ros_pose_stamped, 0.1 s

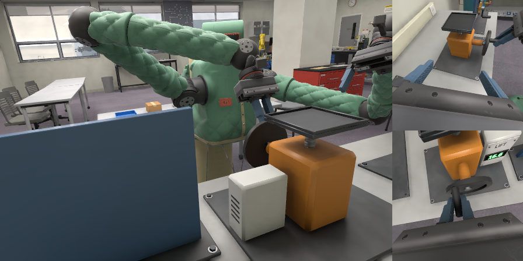R 723 -219 1040, 56 1 -83, 0 -100 -1, 18. L 829 -2 1131, 30 -75 -59, -95 -16 -27, 110. Camera 1242 -622 1242, -89 33 -32, 37 93 -6
right_pose: {position: {x: 0.7231, y: -0.2193, z: 1.0401}, orientation: {x: -0.956, y: 0.001, z: -0.293, w: 0.003}}
right_gripper: {position: 0.0179}
left_pose: {position: {x: 0.8290, y: -0.0019, z: 1.1308}, orientation: {x: 0.639, y: -0.620, z: 0.414, w: 0.187}}
left_gripper: {position: 0.1100}

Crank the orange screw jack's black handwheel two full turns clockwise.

right_pose: {position: {x: 0.7234, y: -0.2545, z: 1.0458}, orientation: {x: -0.956, y: 0.001, z: -0.293, w: 0.000}}
right_gripper: {position: 0.0150}
left_pose: {position: {x: 0.8291, y: -0.0028, z: 1.1308}, orientation: {x: 0.639, y: -0.620, z: 0.414, w: 0.187}}
